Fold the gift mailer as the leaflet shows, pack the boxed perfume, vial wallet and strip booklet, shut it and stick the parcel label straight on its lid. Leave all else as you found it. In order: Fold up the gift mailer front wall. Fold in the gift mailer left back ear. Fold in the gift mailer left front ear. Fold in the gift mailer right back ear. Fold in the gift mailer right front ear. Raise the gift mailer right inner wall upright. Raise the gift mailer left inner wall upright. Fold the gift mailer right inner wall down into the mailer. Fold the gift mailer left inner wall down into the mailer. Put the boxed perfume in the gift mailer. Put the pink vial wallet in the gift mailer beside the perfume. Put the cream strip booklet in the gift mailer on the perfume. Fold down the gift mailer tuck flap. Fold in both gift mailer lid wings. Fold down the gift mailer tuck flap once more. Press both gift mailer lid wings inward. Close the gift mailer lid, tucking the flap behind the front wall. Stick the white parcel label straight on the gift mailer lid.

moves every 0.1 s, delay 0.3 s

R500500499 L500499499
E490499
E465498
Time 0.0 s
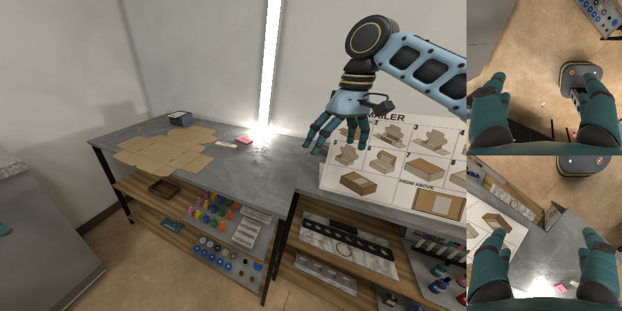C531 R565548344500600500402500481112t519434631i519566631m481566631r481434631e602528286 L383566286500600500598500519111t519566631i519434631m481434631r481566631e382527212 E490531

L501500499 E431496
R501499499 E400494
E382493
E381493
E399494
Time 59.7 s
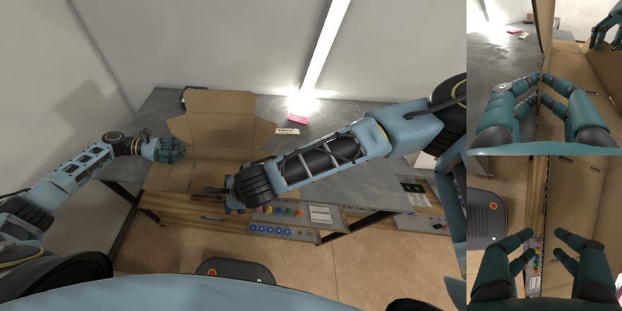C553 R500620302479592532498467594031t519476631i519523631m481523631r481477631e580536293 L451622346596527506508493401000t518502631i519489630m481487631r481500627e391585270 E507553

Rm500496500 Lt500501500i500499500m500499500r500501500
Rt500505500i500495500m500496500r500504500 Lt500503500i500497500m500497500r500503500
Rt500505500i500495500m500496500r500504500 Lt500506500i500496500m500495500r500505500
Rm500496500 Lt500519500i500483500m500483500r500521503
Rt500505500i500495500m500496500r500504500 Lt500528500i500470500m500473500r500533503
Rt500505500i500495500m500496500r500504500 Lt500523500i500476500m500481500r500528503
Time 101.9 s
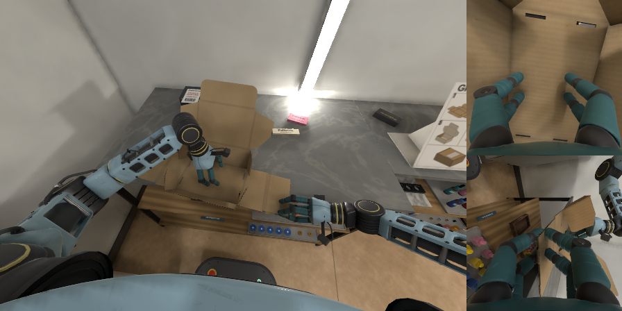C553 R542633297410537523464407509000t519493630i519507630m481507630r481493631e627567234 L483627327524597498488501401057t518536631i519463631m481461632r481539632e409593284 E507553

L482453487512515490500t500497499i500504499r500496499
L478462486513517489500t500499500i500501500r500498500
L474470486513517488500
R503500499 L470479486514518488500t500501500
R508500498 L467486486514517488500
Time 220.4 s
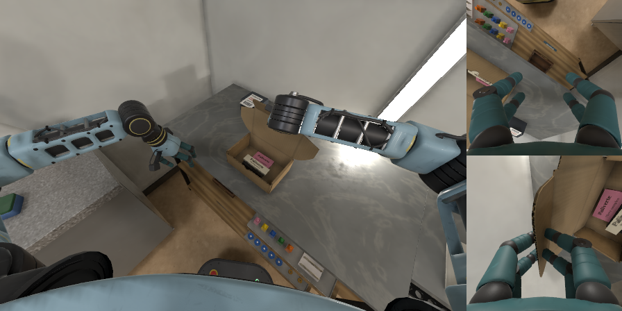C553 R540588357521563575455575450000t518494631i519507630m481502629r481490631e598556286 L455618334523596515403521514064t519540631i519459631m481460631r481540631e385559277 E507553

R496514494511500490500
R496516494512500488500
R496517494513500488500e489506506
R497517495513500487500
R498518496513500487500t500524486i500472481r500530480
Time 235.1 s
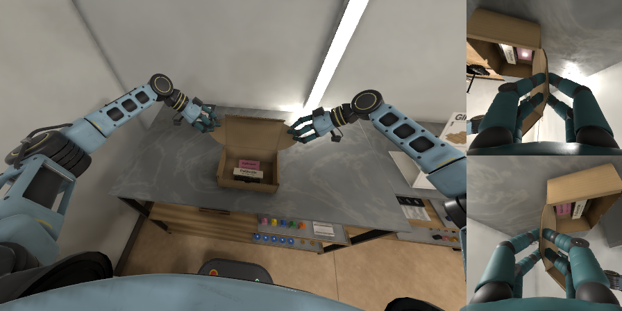C553 R556608357435572524461495408000t518491630i519504629m481506631r481493630e613568268 L482608367570572506487505599000t519508630i519496629m481493630r481506630e405568296 E507553

R499498492501521499500 L499500491500479501500
R498498491501521499500 L498500491500479500500i500527481
R498499491501521500500 L499500490500479500500
R498499490501521500500i500473481 L499500490501479500500
R497499490501521500500 L499501489501479500500
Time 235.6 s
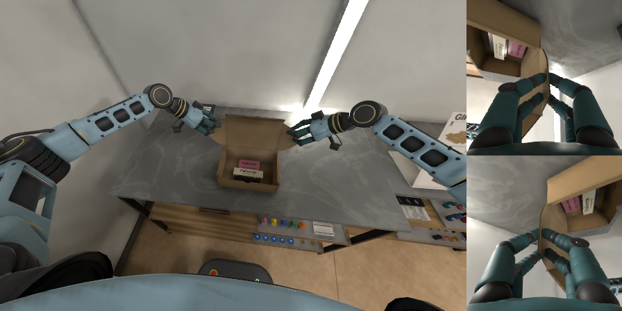C553 R555607355446572542436497423000t518490630i519503629m481507631r481494630e618565262 L482608365564572526459503591000t519509630i519496629m481493631r481506630e398565292 E507553

R497499489501522499500 L500501489501479500500
R496499489501522499500i500474482r500529480 L500501488501479500500
R495500489502522499500 L501501488502479500500i500526483m500533478r500472480
R493500488502522500500 L503502487502478500500
R492501488503522500500 L504502486503478500500
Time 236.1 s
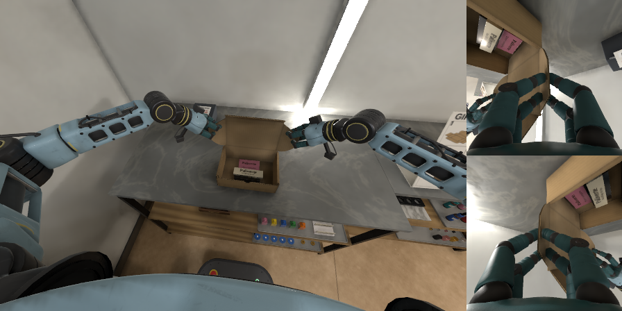C553 R553607352460572556418499443000t518490630i519503629m481508631r481495630e621564259 L483608361555572543437502578000t518509630i519496629m481492631r481505630e394564289 E507553

R491501488503522500500 L506503485503478499500
R490501489504521500500 L506503486503480499500
R493501492503516500500 L505502490502485499500
R496500495
hold
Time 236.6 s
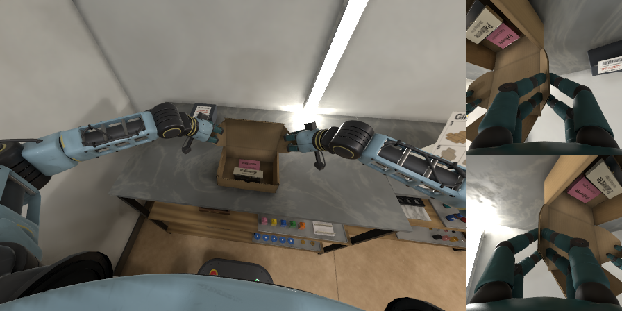C553 R550608348477570568406501467000t518490630i519503629m481508631r481495630e620567259 L485608357541570559419499558000t518509630i519496629m481492631r481505630e395566289 E507553

L500501499500498500500m500533477
L500501499
L500501499500499500500
Rt501521488i500475483r500528480
hold
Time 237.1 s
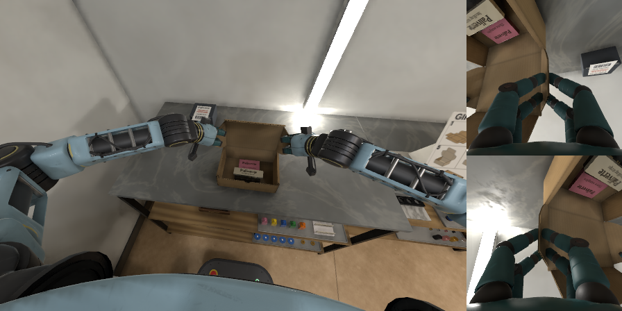C553 R550608346483569571403502475000t518490630i519503629m481508631r481495630e619568260 L486608355537569563415499552000t518509630i519496629m481492631r481505630e396568289 E507553

R500500499500501501500 L500501499500498500500
R497500497501505501500 L502502496501494500500
R494501495503510500500 L505502494502490499500e509505506
R491502493504515500500 L507503491503486499500
R489502492505517500500 L508503491504484498500
R488502493505517501500m500467477e484513517 L509504491505483498500
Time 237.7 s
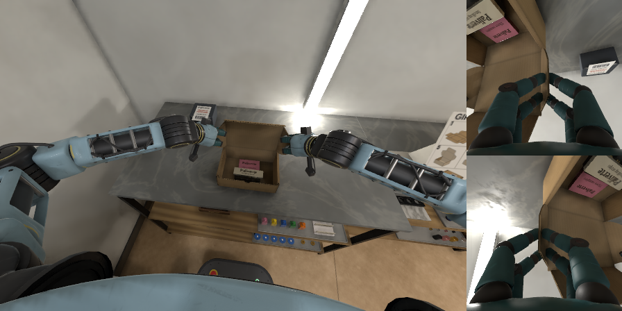C553 R549608346485568572402502478000t519490630i519503629m481508631r481495630e618569260 L486608355534568565412498548000t518509630i519496629m481492631r481505630e397569290 E507553

R487502493505517502500 L510504491505483498500
R487502494506517502500 L510504491505483497500
R488502495506517502500 L510504491505483497500
R487502496506517501500 L510504492505483497500
R488502496506516501500 L510504493505484497500
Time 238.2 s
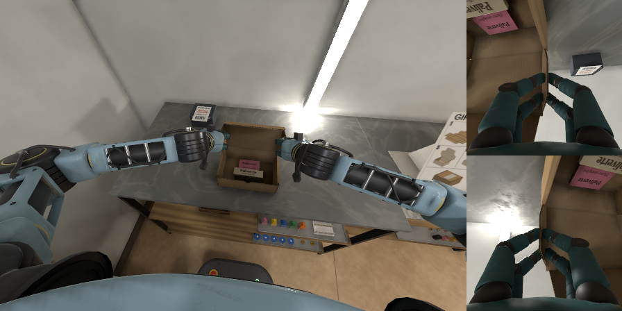C553 R545609344501563578400501500000t519490630i519503629m481506630r481494630e613574266 L489609352521563575404498528000t519509630i519496629m481494630r481506630e403574293 E507553

R490501497504512501500 L508503495
Rt500520489m500470479r500531479 L505502496502493499500
R496500499
hold
hold
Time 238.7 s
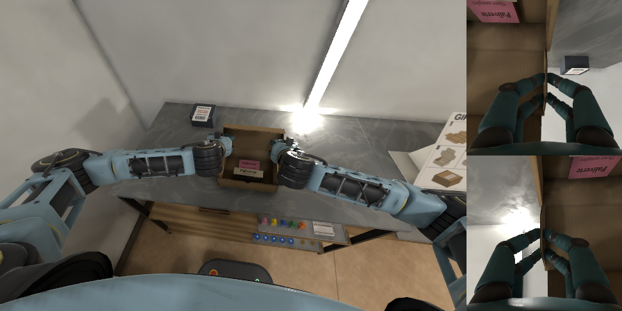C553 R542610342515558580402499519000t519491630i519503629m481505630r481493631e605580271 L491610350509558581401501510000t519508630i519496629m481495630r481507631e411579296 E507553

hold
R497502496504499499500 L502504496504501500500
R496505493508499498500 L502507492508501499500
R496507490511499498500 L501509489511501498500
R496508490513499498500 L501510489512501498500i500526483m500529478r500468478
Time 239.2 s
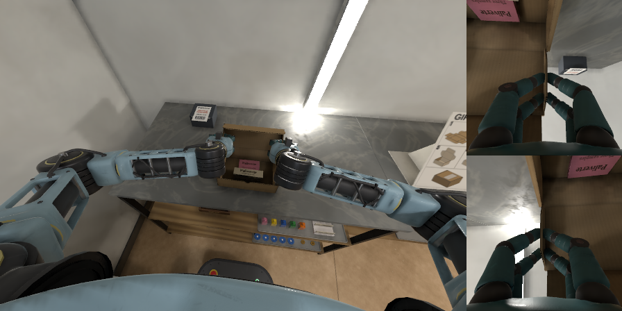C553 R542610342516558580402499520000t519491629i519503629m481505630r481493631e605580272 L491610350508557581400501509000t519508630i519496629m481495630r481507631e412580296 E507553

R496509490513499498500 L501511489513501498500
R496509490513499498500 L501511489513501499500
R496510490513499497500 L500512489513501499500
R497510490513499497500 L500512490513501499500
R497510490513499497500 L500512491513501498500
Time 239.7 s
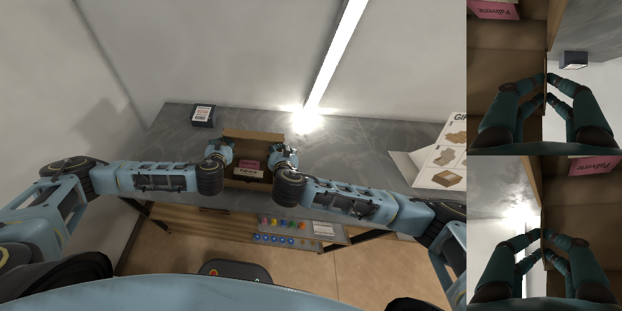C553 R541613339517544588402498520000t519491629i519503629m481505630r481492631e605584269 L491613346509544589400502509000t519508630i519496629m481495630r481508631e411584293 E507553

R497510491513499497500 L500512491513501498500e502510496
R497511491513499498500m500471480r500532477e497509497 L501512492513501499500
R497511491514499498500 L501513492513501499500
R497511492514499497500 L500513492513500499500
R497512492513499497500 L500514492513500498500
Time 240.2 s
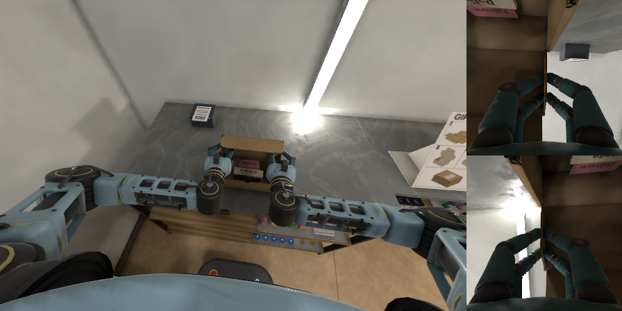C553 R541616336518528594402497520000t519491629i519503629m481505630r481492631e604588267 L491616343510528596401503510000t519508630i519496629m481495630r481508631e410587291 E507553

R497512493513499497500 L500514492513500498500
R497512493512499497500 L501513492513501499500
R497508495509499498500 L501510494
hold
hold
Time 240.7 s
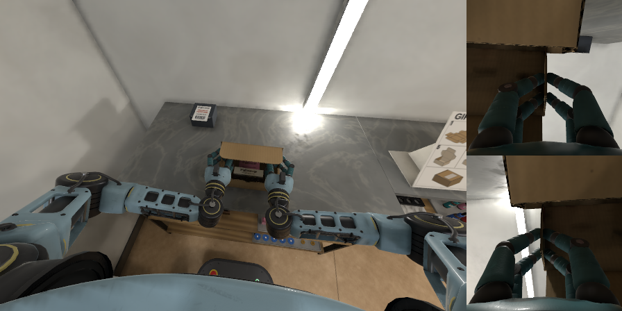C553 R541620333519511598402496519000t519491629i519503629m481505630r481492631e602592265 L491620340510510599401504510000t519508630i519496629m481495630r481508631e412591288 E507553

hold
hold
hold
R499502498502499498500 L500503498503501501500
R500505497504498497500 L499505497505502501500
R501506496506497496500m500472481 L498507497506502501500
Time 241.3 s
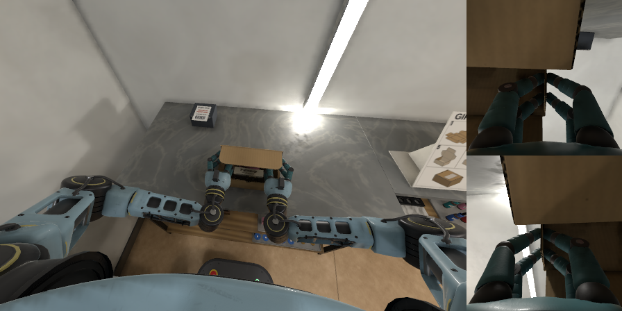C553 R540621332519506598402496519000t519491629i519503629m481505630r481492631e601593265 L491621339511506599401504511000t519508630i519495629m481495630r481508631e413592288 E507553

R501505496506497496500 L498507498506502502500
R500504497 L498506498505502501500
hold
hold
Li499526483m499529479r499467477
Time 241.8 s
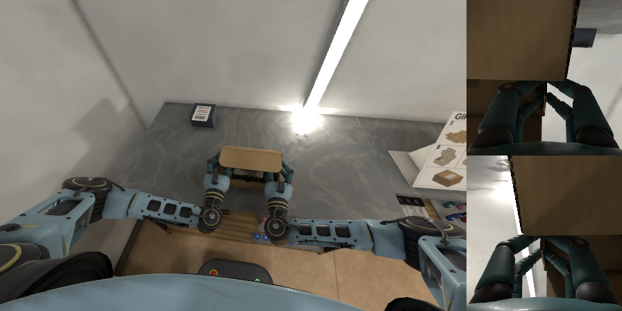C553 R541623331516499599401498516000t519491629i519503629m481505630r481492631e601593264 L490623338513499599401502513000t519508630i519496629m481495630r481508631e413593287 E507553

L500501500500500501500
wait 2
Rt500515493i500480488m500478487r500526484 Lt500486492i499520488m500523485r500474484
Rt500505498i500493497m500492497r500510496 Lt500495498i500507497m500508496r500491496
Rt500499500i500501500m500501500r500499500 Lt500501500i500499500m500499500r500501500
Rt500497500i500503500m500503500r500497500 Lt500503500i500497500m500497500r500503500
Rt500495500i500505500m500505500r500495500 Lt500505500i500495500m500495500r500505500
Rt500487500i500517500m500517499r500487499 Lt500513500i500484500m500485500r500514499
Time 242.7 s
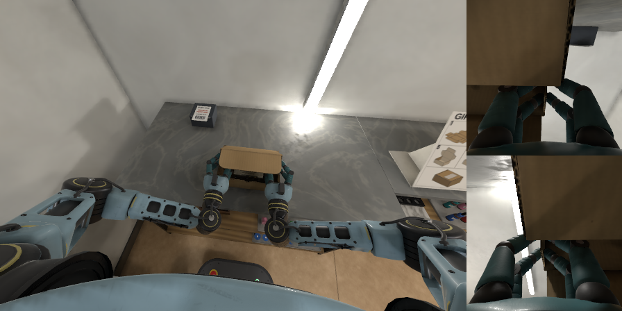C553 R541623331516499599401499516000t519490630i519505630m481506631r481491631e601594264 L490623338514498599401501514000t519509630i519494630m481494630r481509631e413593287 E507553

R500499499t500486500i500515501m500514500r500486499 Lt500515501i500486501r500514500
Rt500491501r500491500 Lt500509501m500490501r500509500
Rt500500501r500497500 Lt500501501r500503500
Rr500501500
Lm500499500
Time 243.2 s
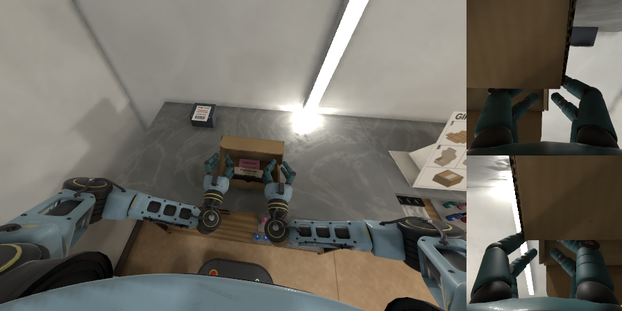C553 R541623331516499599401499516029t519475630i519520631m481520631r481477631e601594263 L490624338514498599401501514028t519525631i519480630m481480631r481522631e413593286 E507553

Rr500501500
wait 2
R496496488497497496500t500490500i500511500m500510500r500490500 L495496487499502502500
R492492477494494492500 L490493477496505505500
R489489473491492488500m500509500e512489497 L484492474493508509500
R486487475489491487500 L482492480490509512500
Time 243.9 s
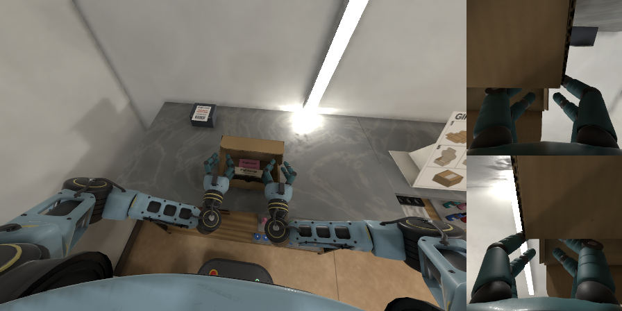C553 R541623330515499599401500515030t519476631i519523631m481523631r481477631e601593263 L490623338514499599401501514027t519522631i519479631m481478631r481523631e412593286 E507553

R485488482488491486500 L481493488488509514500
R484489487488490486500 L481495496486509514500
R483490491488490486500 L482496500486509514500
R483490493489490486500 L482496503485509514500
R482490495489490486500 L482496505485508514500
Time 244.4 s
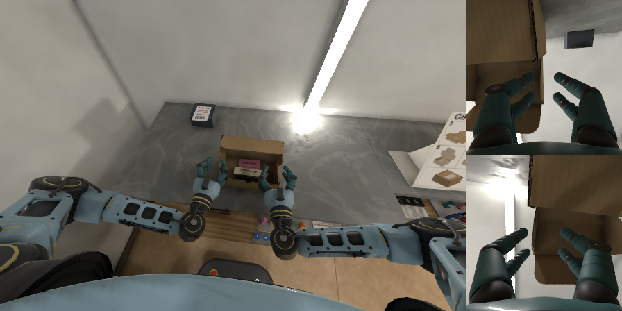C553 R535619322504513599402519501048t519468631i519532631m481532631r481468631e605590263 L483622331524517595404488527027t519522631i519479631m481478631r481523631e400585283 E507553

R482490496488490486500 L482496506485508515500e477465493
R481490497488490486500 L483497507485508514500
R481490498488490486500 L483497508485508514500
R481490498488490487500 L484497508485508514500
R482488498488490487500 L484497509485508514500
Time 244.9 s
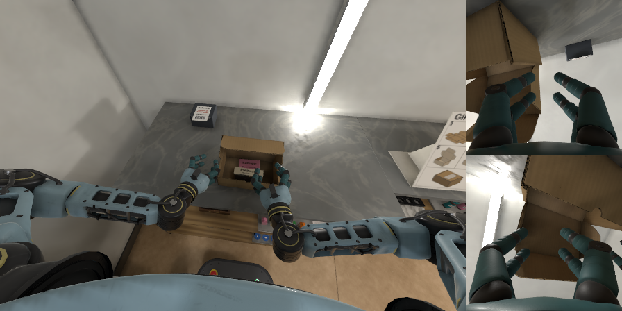C553 R528616320495529596408536484048t519468631i519532631m481532631r481468631e606586266 L476621333529541587412476541027t519522631i519479631m481478631r481523631e390572280 E507553

R482488498488490487500e491486520 L486498511485509514500
R483487498488490486500 L487499514486510514500
R484487497488490486500 L487499516486511514500
R486486496488490486500 L488500518487512514500
R486485496488490486500 L490501521487513513500
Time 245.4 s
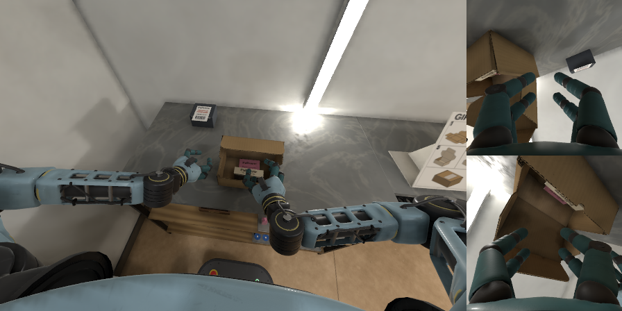C553 R521612320490543590418547468048t519468631i519532631m481532631r481468631e603582273 L471621337529560575421471554027t519522631i519479631m481478631r481523631e385562278 E507553

R486484496488490486500 L494502524488514513500
R487484495488491486500 L497504527489515512500
R487483495488490486500 L499506530490517511500
R488482494488490486500 L502507532491518509500e518486525
R488482493488490486500 L505508534492519508500
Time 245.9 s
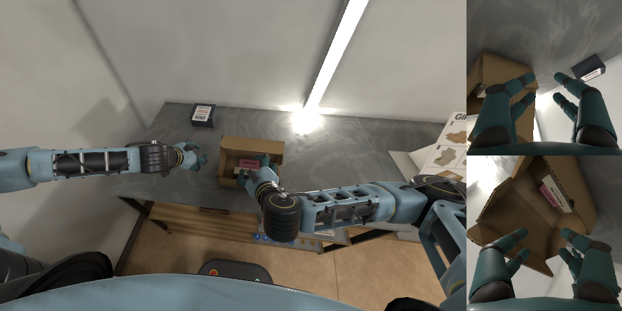C553 R515606318489560579435555448048t519468631i519532631m481532631r481468631e598576280 L467623346528578556440468573027t519522631i519479631m481478631r481523631e387556281 E507553

R490481491488490486500 L508509538494520506500
R491480491488491486500 L511510541496520504500i500499500
R491479491488491487500 L515511543498521502500
R491478492488490487500e481473515 L518512543499520502500
R491477494488490486500e482466515 L522512542499520501500
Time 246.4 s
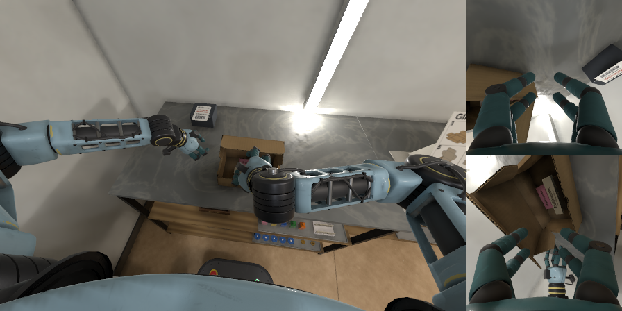C553 R511600316491573568451557434048t519468631i519532631m481532631r481468631e591569287 L468626358532585542461472588027t519522631i519479631m481478631r481523631e395552291 E507553

R492476496488490486500e483458514 L525514538499519501500
R493476502488490486500e484455512 L530513534499517501500
R495475509488491486500e486455509 L534514529499515501500
R498475519490492488500e490457504 L540514525500512501500
R501476528492493490500 L543515520500510500500
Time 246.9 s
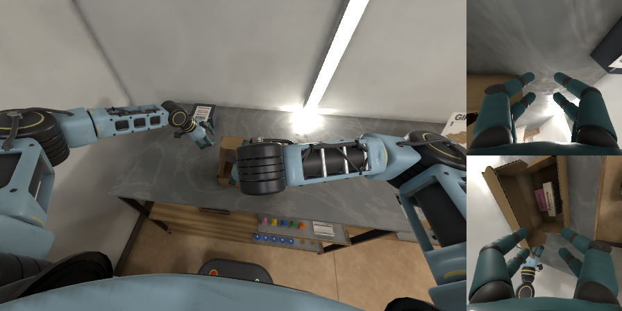C553 R508591314499584554473552419048t519468631i519532631m481532631r481468631e584556292 L478632376541587529488474596028t519522631i519478631m481478631r481523631e410557301 E507553

R505482535495495493500 L546516512500507500500
R507485539 L548514507500505500500
R509490541499498497500 L549513502500503501500
R509496540 L549513498500503501500
R508508535499499499500 L547513491e545509499
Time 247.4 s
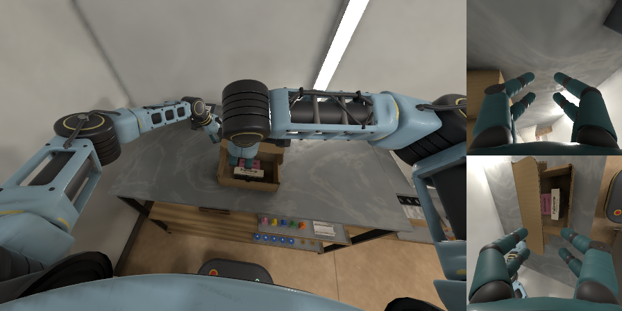C553 R508584324505589546485546413048t519468631i519532631m481532631r481468631e581544293 L492636383544587523499475597028t519522631i519478631m481478631r481523631e430564307 E507553

R506518528498499500500 L542512485
R503518518 L530508485
hold
R500506503 L507501494
hold
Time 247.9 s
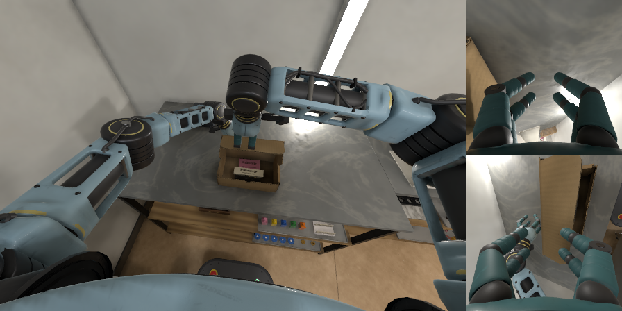C553 R510587337506590543487544411048t519468631i519532631m481532631r481468631e580546293 L509642380544587521502475597028t519522631i519478631m481478631r481523631e445568308 E507553

hold
hold
hold
hold
hold
L500499497
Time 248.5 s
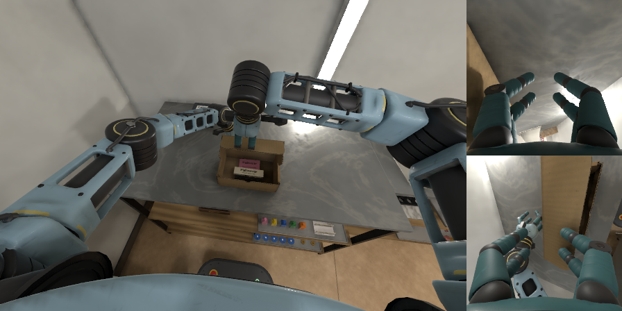C553 R511588338506590544487544411048t519468631i519532631m481532631r481468631e581547294 L511642379544587522502475597028t519522631i519478631m481478631r481523631e446568308 E507553

hold
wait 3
R500505496 L499498496
R499510492 L499498495
R499514488 L499498495
R498515486501500500500
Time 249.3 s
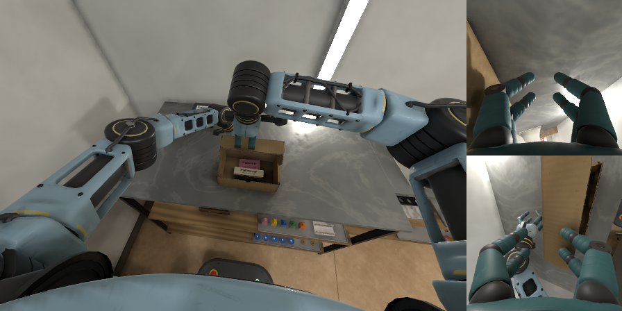C553 R511589338506590544487544411048t519468631i519532631m481532631r481468631e581547294 L511642379544587522502475597028t519522631i519478631m481478631r481523631e445568308 E507553

R498515484
R498515484502500499500i500501501
R498515485
R498516485502500499500
R499517487502500500500
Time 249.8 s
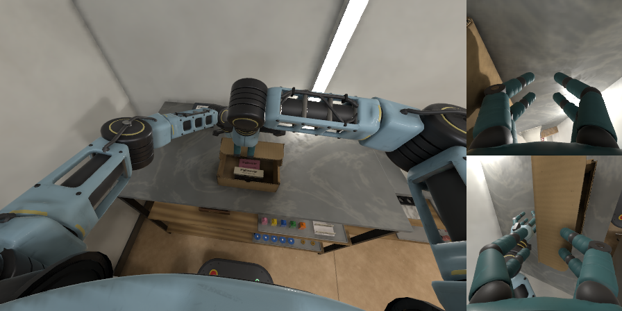C553 R510594333506589545487545412047t519468631i519531631m481532631r481468631e581549293 L511642378544587522502475597028t519522631i519478631m481478631r481523631e444568308 E507553

R499518487503500500500
R499519489503500500500
R499520490504500499500i500503500
R499520492505500499500
R499521493505500499500
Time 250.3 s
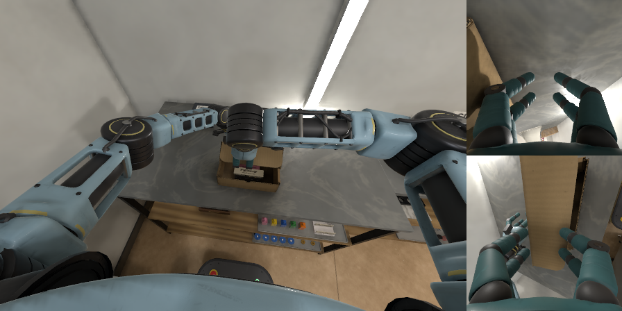C553 R509601329507588548488548413046t519468631i519531631m481532631r481468631e582552293 L511642378544587522502475597028t519522631i519478631m481478631r481523631e444568308 E507553

R499521496505500500500i500503500
R500521499505500500500
R501521503505500500500
R502521507
R503522512i500499500r500499501
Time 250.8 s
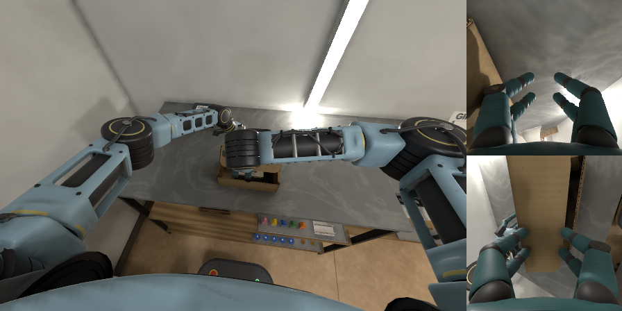C553 R509608327507584553488554417049t519468631i519533631m481532631r481468631e581556294 L511642378544587522502475597028t519522631i519478631m481478631r481523631e444568308 E507553

R503522516500500500500t499497501 Li500497501
R503519516t499494502r500494502 Li500495501m500493501
R503515513t499490503i500499500r500490503 Li500493501m500490501
Rt499486503r500486504 Li500492501m500487501
Rt500490502r500489502 Li500496500m500488501
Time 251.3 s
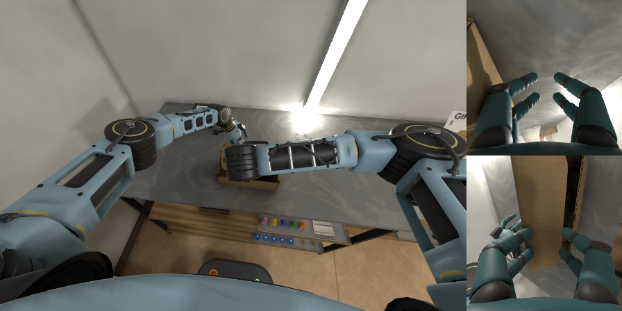C553 R509614329507581558488558420041t519476629i519533631m481532631r481476629e580558294 L511642380544587521502475597024t519522631i519482631m481486630r481523631e446568309 E507553

Rt500494501r500492501 Li500500499m500490500
Li500502500
Rt500503499i500496500m500496500r500504500
Rt501510498i500487498m500488498r500515497 Lm500496500
Rt501517496i500478495m500478495r500525494 Lm500498500
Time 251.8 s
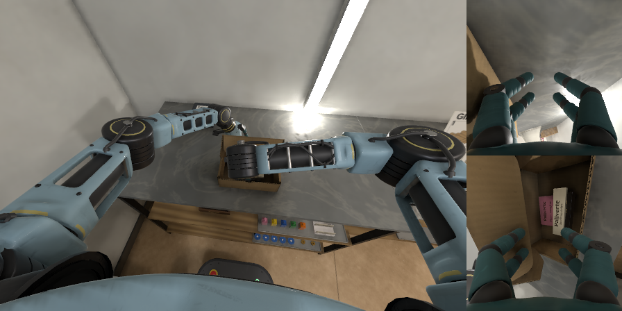C553 R510616331507582557488557419054t518463632i519533631m481532631r481465632e581559293 L511642378544587522502475597029t519522631i519477631m481475631r481523631e444568308 E507553

Rt500501500i500503501m500504501r500499500
Rt500495501i500510501m500510502 Lm500500501
Rt500490502
Rt500493501r500492501 Lm500501500
Rt500495500r500494500 Lm500502500
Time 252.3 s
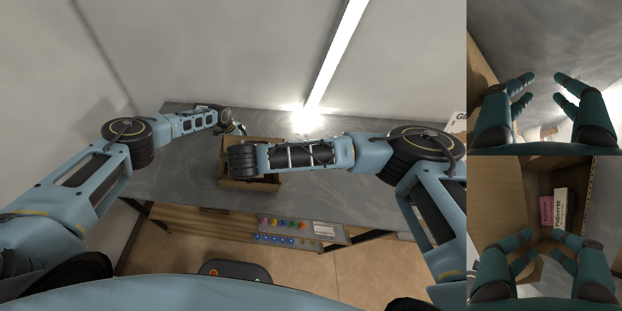C553 R510616331508582556488557419037t519472631i519525631m481525631r481475630e581559293 L511642378544587522502475597028t519522631i519478631m481474631r481523631e444568308 E507553

Rt500497500
Rr500496500 Lm500502500
Rr500498500 Lm500502500
Rt500501500r500500501 L500497499500500501500
L500487500498500504500
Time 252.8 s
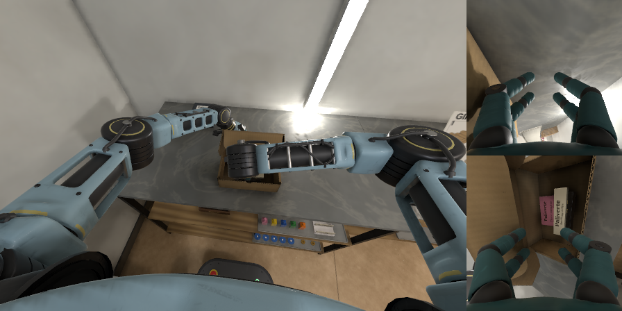C553 R510616331507582557488557419051t519465631i519532631m481532631r481467631e581559293 L511642378544587522502475597028t519522631i519478631m481476632r481523631e444568308 E507553

Rt500502500r500501500 L501476501496501507500
Rt500502500 L502468499494501509500
Rt500502500 L502465496493501510500
L502464492493501511500
L502464489493501511500
